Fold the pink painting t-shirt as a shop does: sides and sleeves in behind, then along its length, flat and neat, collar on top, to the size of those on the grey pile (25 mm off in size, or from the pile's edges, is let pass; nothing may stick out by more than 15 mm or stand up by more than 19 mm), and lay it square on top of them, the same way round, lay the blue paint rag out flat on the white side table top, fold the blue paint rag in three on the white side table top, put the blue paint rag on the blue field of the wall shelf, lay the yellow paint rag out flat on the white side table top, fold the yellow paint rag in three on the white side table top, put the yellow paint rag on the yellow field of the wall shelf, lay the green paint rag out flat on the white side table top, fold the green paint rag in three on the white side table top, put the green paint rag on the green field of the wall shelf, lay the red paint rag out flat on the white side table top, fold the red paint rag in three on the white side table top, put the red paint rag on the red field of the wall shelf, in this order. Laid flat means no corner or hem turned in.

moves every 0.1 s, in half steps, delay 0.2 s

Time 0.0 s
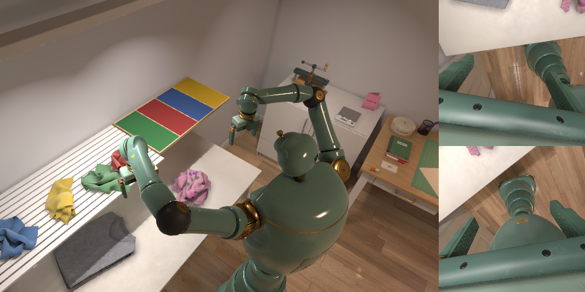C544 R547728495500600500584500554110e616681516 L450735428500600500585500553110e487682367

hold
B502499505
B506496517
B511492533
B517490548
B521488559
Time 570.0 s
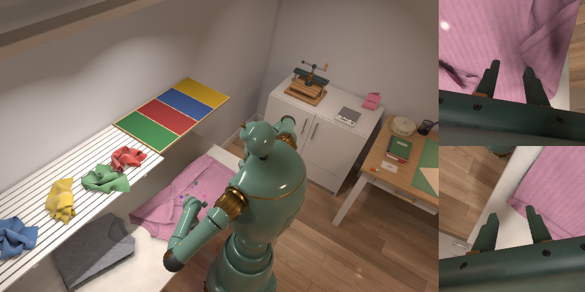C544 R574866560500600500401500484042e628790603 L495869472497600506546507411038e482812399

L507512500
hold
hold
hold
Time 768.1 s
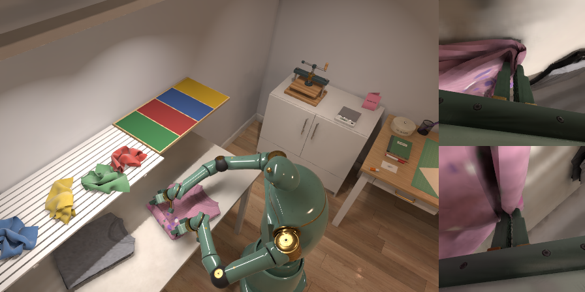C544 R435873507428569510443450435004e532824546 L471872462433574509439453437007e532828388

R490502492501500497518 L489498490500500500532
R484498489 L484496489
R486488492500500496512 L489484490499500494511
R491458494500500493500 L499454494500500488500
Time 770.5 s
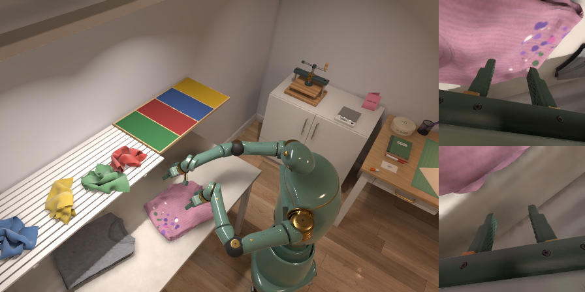C544 R458848538438577514435459436049e553809564 L494848491448585512429465439049e546812414

hold
hold
hold
hold
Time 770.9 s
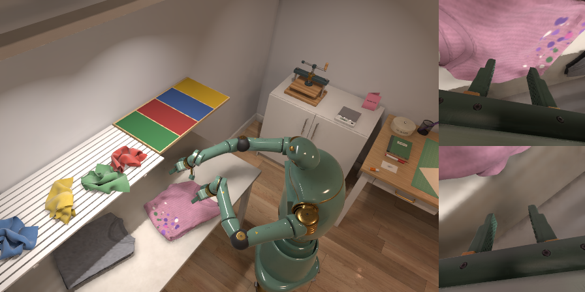C544 R464848546438577515434459437049e561809572 L500848498448585513428465440049e552812423

hold
hold
hold
hold
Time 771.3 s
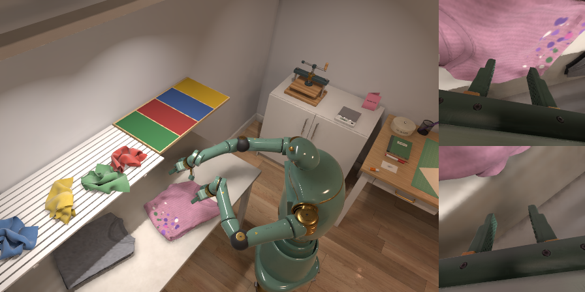C544 R464848546438577515434459437049e561809572 L500848498448585513428465440049e552812423

hold
R513502502500498500504 L515502502497502499504
R524508504499494498500 L528508504494502499500
R536514508498490497500 L546514509491504496500
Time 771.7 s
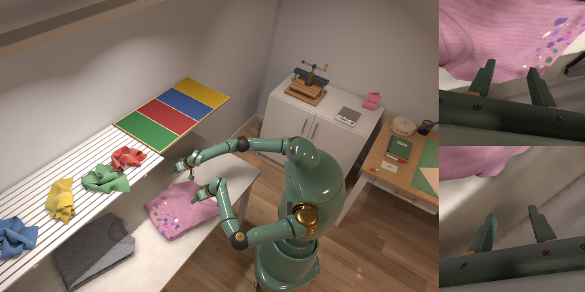C544 R464849546438577515434459437053e561809574 L501848498449585512427465441053e552812423

R547516511499490494500 L560516512489506493500
R551516510499488494500 L567518513488506491500
R553514509499486494505 L566518511487506494505
R556516510499486494500 L564518512487506494500
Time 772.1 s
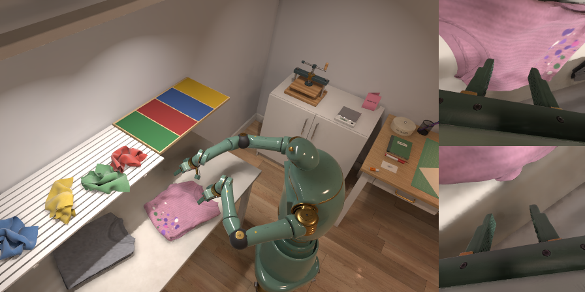C544 R472852547439579510437460433053e564812583 L511852500452587508424464446053e551811424

R555518508497488492500 L564518512486506492500
R553520509497488492500 L564518512486506492500
R550518509497488495504 L560516510489506493504
R542514507497490495500 L547514508490504495500
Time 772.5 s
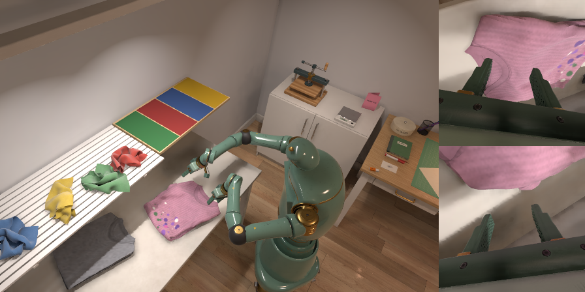C544 R485856550443582502443462427058e570816597 L526856503457590501420462454058e550809429

R529508505500492496500 L534510505492504495500
R515504502 L517504501
hold
hold
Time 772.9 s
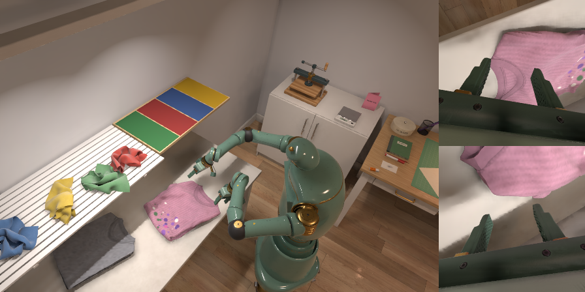C544 R491858551444583498447463424062e573818603 L534859504459591497417462458062e549807433

hold
R500508500 L503508501
R498518501 L502520499
R498532504 L501532494
R497542507 L499542491
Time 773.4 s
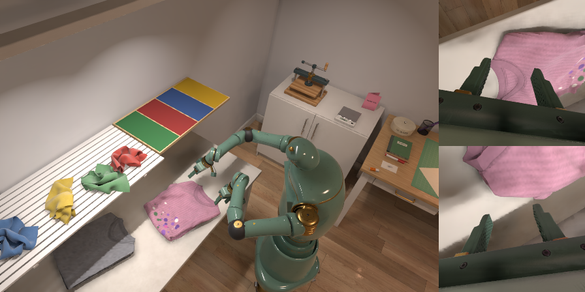C544 R491859551445583498446463424062e573818603 L534859504460592497417462458062e549808433

R498546508 L499548491
R498544508 L500546493
R499534506 L501534494
R499524503500500500491 L501522494500500500491
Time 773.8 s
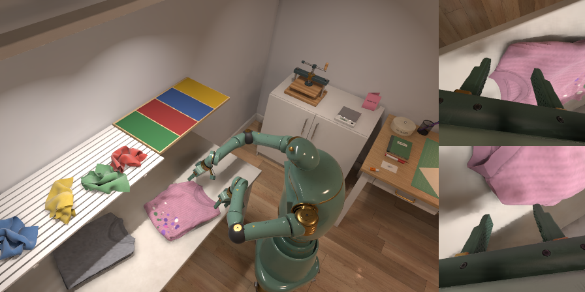C544 R491868552445583498446463424062e574822602 L534868503460592497417462458062e550814432

R499514498 L497514495
R496506493498500501491 L494508494500500500489
R494502490 L492504495
R496502490500500500490 L493502497500500500491
